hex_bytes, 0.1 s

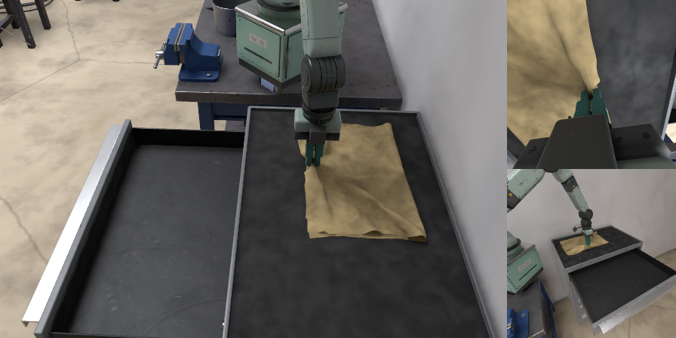R 134 699 779, 0 100 -1, -100 0 5, 8. Camera 850, 0 68 73, 100 0 0

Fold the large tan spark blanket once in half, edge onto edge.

7FD8077FF8017F27FEEEA
